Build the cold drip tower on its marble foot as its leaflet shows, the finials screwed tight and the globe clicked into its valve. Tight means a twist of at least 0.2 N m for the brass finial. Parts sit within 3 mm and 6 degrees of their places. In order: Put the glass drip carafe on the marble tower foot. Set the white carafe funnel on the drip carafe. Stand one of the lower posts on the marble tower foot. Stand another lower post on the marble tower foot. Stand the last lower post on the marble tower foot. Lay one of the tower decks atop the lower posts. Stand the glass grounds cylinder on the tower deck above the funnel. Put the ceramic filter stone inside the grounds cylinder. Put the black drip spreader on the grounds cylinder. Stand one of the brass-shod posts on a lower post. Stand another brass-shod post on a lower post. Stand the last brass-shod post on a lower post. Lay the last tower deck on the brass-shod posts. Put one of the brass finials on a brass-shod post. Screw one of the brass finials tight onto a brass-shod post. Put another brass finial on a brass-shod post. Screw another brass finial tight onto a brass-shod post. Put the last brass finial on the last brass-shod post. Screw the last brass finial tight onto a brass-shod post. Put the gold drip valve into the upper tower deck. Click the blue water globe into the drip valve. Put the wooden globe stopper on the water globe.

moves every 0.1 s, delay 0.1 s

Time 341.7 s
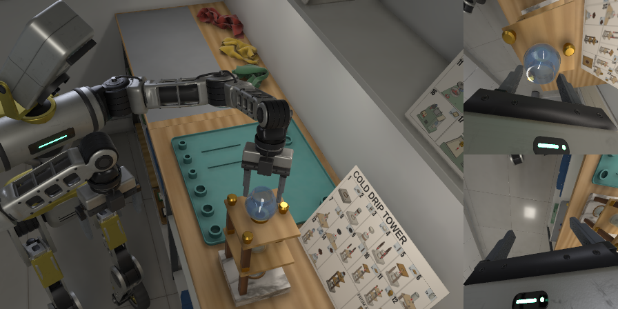C544 R439711417500600500578500563110e377681389 L523713440495597474598499479068e499689514

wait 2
L500493500
L500486502
L503486515499496500500
L506493530499491500470
L508507542498488500500
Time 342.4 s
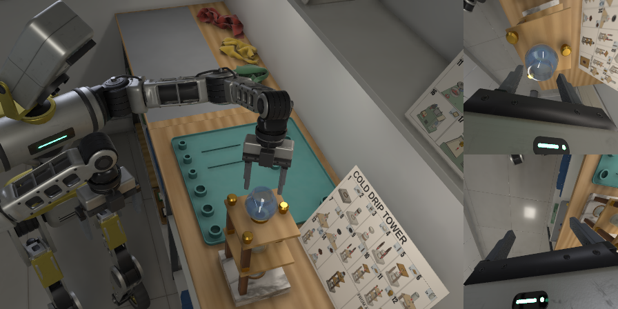C544 R439711417500600500578500563110e377681389 L524708446497596473599499485063e499688519

L509518546498487501500
L510523547498487501500
L509523546498487500500
L509523547498487500500
L509523547498486500500
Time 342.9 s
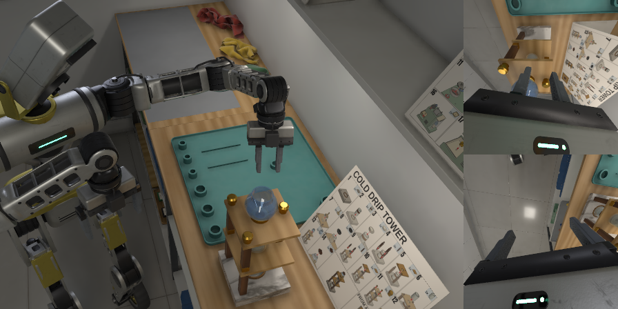C544 R439711417500600500578500563110e377681389 L530721474505595469599499513038e495697546

L510523547498486500500
L510523547498487500500
L509523548498487500500
L509523548498487500500
L509523547498487499500
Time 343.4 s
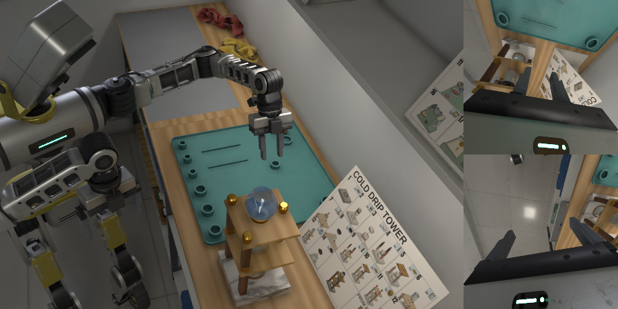C544 R439711417500600500578500563110e377681389 L535734500513594467593500538038e483701568

Re500500500 L510523547498486499500e473505528
L510523548498486499500e474505523
L510523547498487499500e475503520
L509523548499487499500e476503517
L510523548498486499500
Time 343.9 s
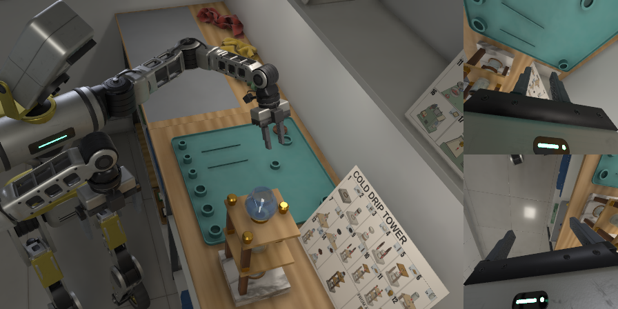C544 R439712417500600500578500563110e377681389 L541746526523592469580500560038e469703581

L510523548498486498500
L509523548499487498500
L509523548499487498500
L510523548499486498500
L510523549499486498500e489506505
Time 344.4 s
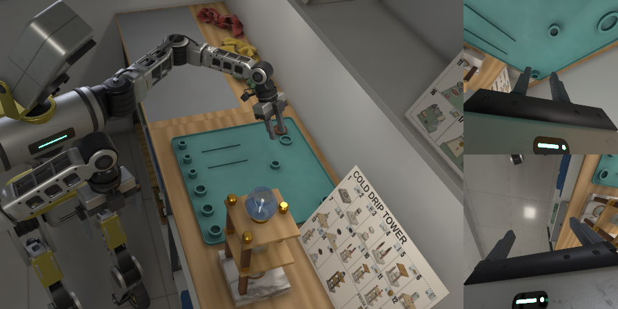C544 R439711417500600500578500563110e377681389 L546758549533590473564500577038e459704586

L510522549499486498500e493510503
L509522548499486498500e495509502
L509523548499486498500
L509523549499487498500
L510523548499487498500
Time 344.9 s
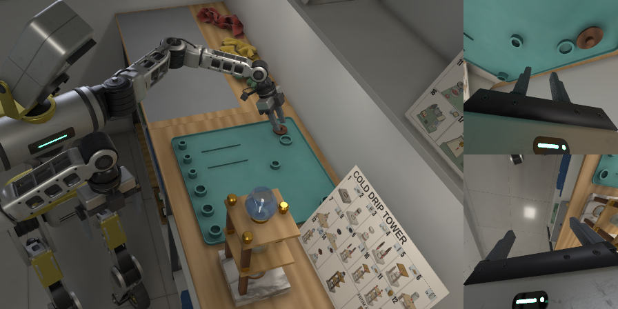C544 R439711417500600500578500563110e377681389 L552772578543588481540500592038e457708587

L510523547499486498500
L509523545500487498500
L506522533500490498500
L504520519500493498500
L502512507501496499500
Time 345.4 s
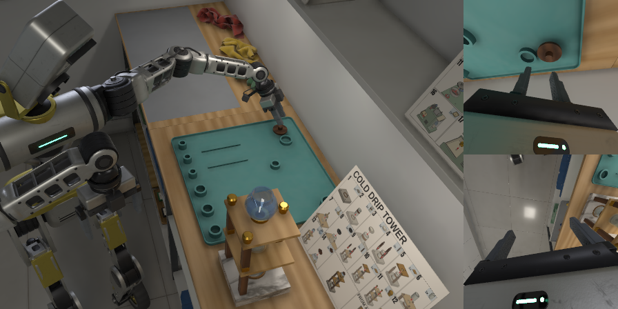C544 R439711417500600500578500563110e377681389 L555783596549587488523500597038e462715584

hold
hold
hold
L500506503
L500513505499499500500
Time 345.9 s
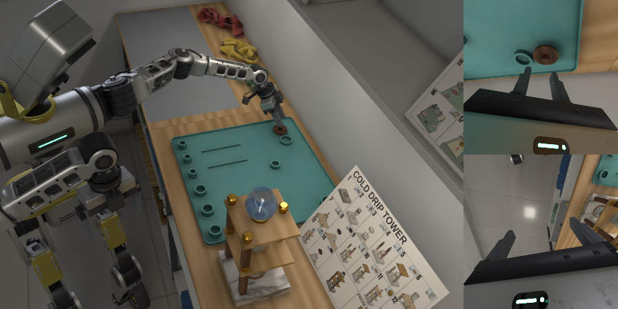C544 R439711417500600500578500563110e377681389 L555785597549587489522500598038e462716583

L501515503
L501514501
L500512500
L500509500
hold
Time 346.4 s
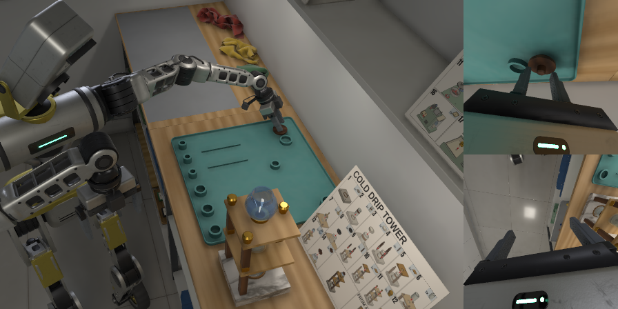C544 R439711417500600500578500563110e377681389 L556792597549587489521501598038e464720581

L500501500
hold
L500500500500500500474
hold
hold
hold
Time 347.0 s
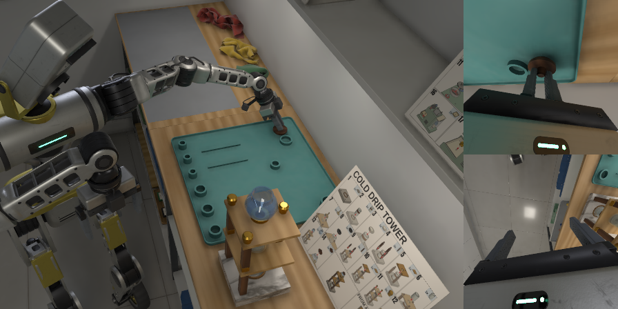C544 R439711417500600500578500563110e377681389 L556792597549587489521501598017e465720581

L500495500
L500485500500500500494
L500476500
L500470500
L500475500
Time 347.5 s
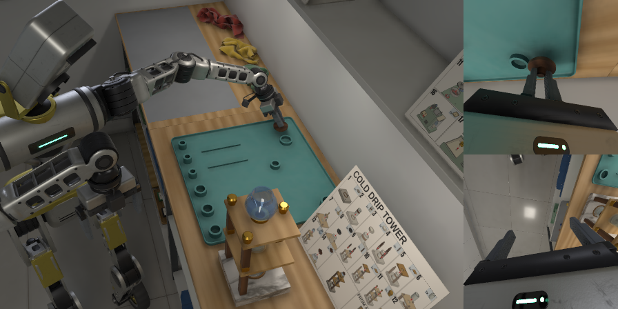C544 R439711417500600500578500563110e377681389 L556784597549587489521501598017e462715583

L500488500
hold
hold
hold
L498493490500503500500
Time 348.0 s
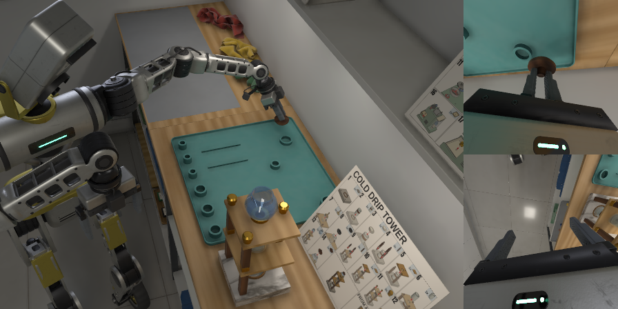C544 R439711417500600500578500563110e377681389 L556779597549587489522501598017e462713584

L496486478500506500500
L493479464500509500500
L492475454500512500500
L491473450500514500500
L491473450500514500500
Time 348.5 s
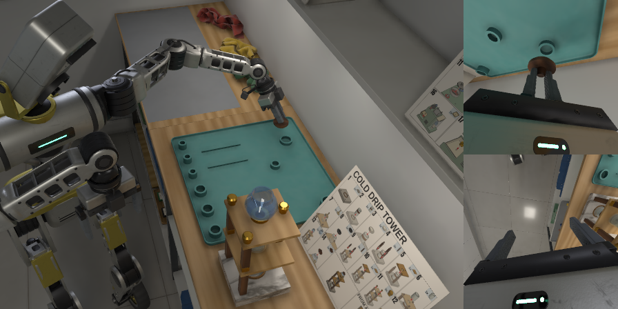C544 R439711417500600500578500563110e377681389 L551767575546587480541500591017e455707588

L491473450499514500500
L491473450499514500500
L491473450500515501500
L490473449500515501500
L490473450499514500500
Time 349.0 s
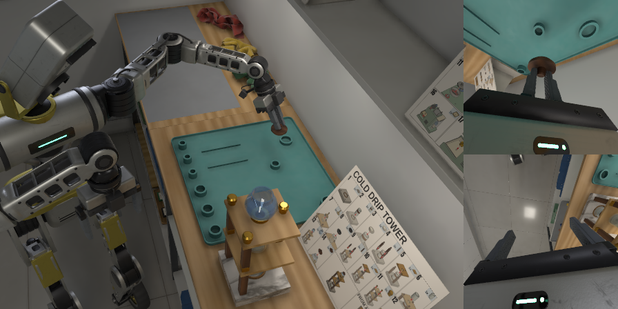C544 R439711417500600500578500563110e377681389 L546752548538587468564500577017e456703588

L491473450499514500500
L491473450500514500500e516501492
L491474450500514500500
L491473450500514500500
L490473451500514500500
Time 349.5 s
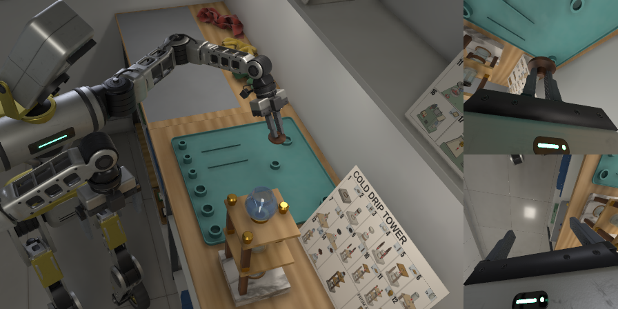C544 R439711417500600500578500563110e377681389 L541737521529587460582500558017e465702583

L490473451499514500500
L490473451499514500500
L490473451500514500500
L490473450500514500500
L491473451500514500500
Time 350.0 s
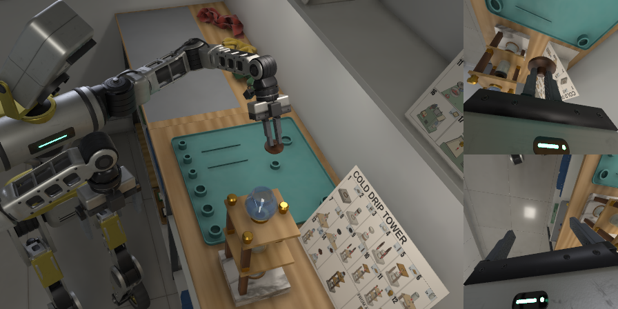C544 R439711417500600500578500563110e377681389 L535722494517587453594500534017e479701572

L491473451500514500500
L490473451500514500500
L490473451500514500500
L490473452499514500500
L490473452499514500500e519487455
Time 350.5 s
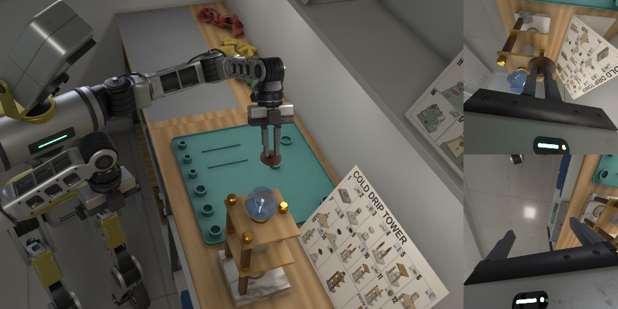C544 R439711417500600500578500563110e377681389 L530709470505587450599500511017e494698550

L490473451500513499500e515483453
L490475451500513499500
L489483450500514500500
L490492452499513500500
L493507468499510499500
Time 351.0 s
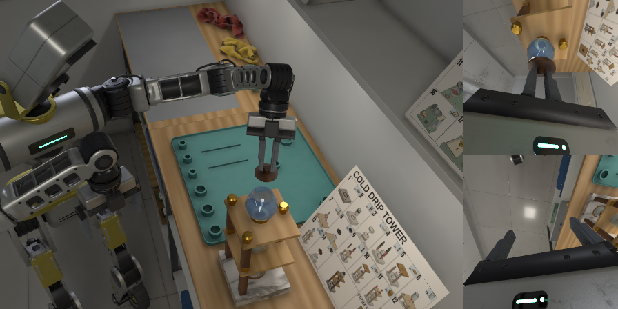C544 R439711417500600500578500563110e377681389 L523699441491587451599500483017e499690524

L497518486500507499500
L500515497
hold
hold
hold
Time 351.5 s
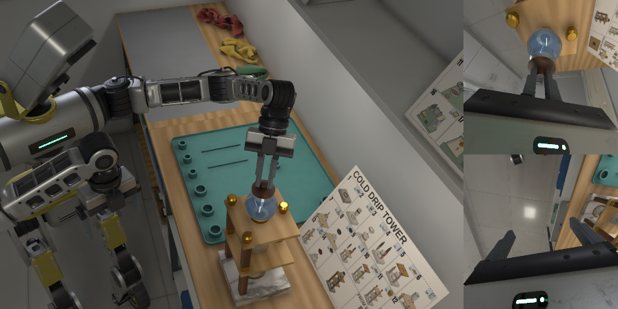C544 R439711417500600500578500563110e377681389 L523703439490587451598499479017e499692522

hold
L500502500499500501500
L500505500
L500506500
L500505500
L500504500
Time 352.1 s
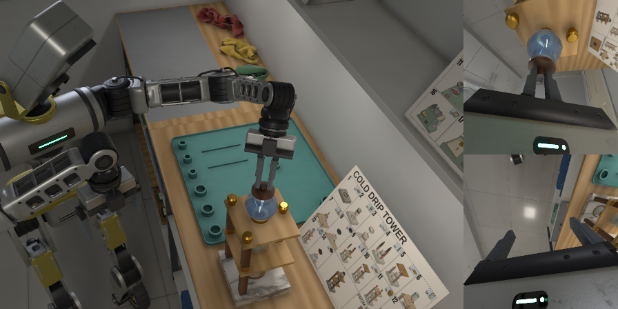C544 R439711417500600500578500563110e377681389 L523706440489586451598500479017e499693523

L500504500
L500505500
L500505500
hold
hold
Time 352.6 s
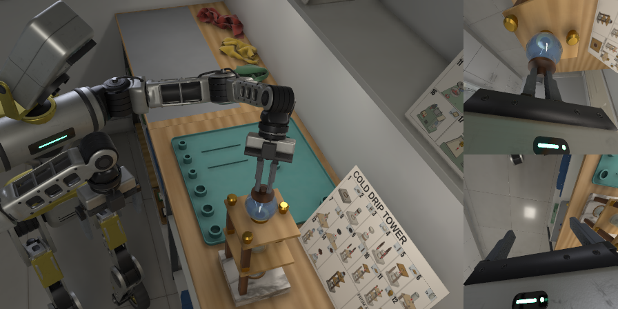C544 R439711417500600500578500563110e377681389 L523707440489586451598500479017e500694523

L500501500500500500514
hold
hold
hold
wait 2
L500490500
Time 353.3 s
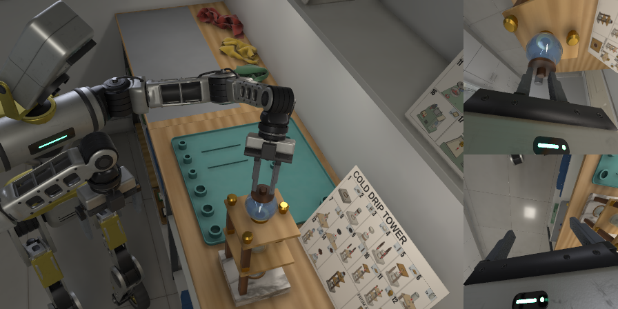C544 R439711417500600500578500563110e377681389 L523708440489586451598500479031e500694523

L499480501
L493473505
L485472511500500500539
L473478521e498493520
L462488530e496498535
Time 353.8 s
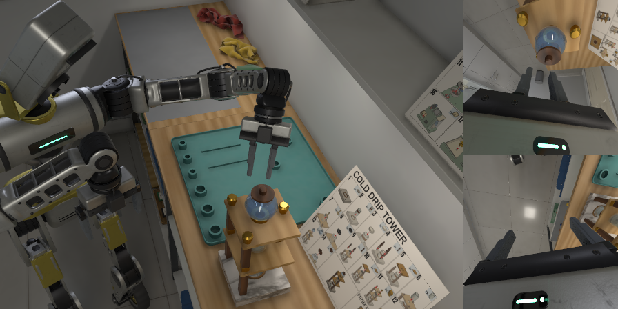C544 R439711417500600500578500563110e377681389 L516695445489586450598500479064e499690526

L457494534e495504537
L458497532e494506533
L467505524
L479511516501501501500
L490509507
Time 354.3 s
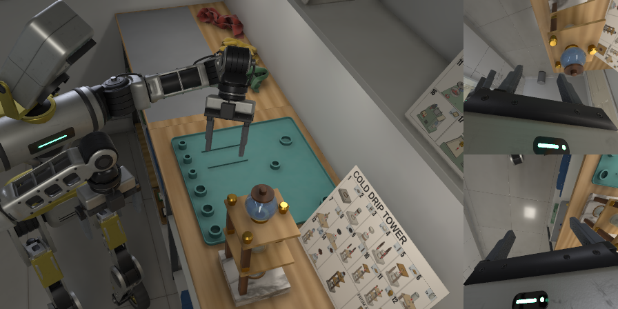C544 R439711417500600500578500563110e377681389 L498696459490586451598500479070e496693543

L497503502
hold
hold
hold
hold
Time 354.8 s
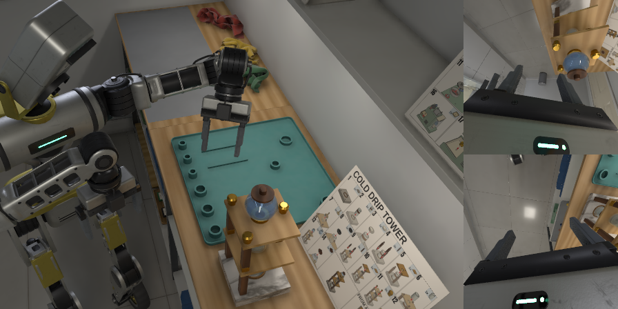C544 R439711417500600500578500563110e377681389 L497696460489586451598500478070e496693543

hold
hold
hold
hold
hold
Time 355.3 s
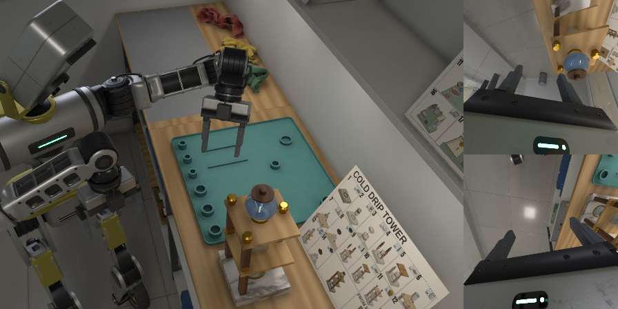C544 R439711417500600500578500563110e377681389 L497697460489586451598500478070e496693543

done
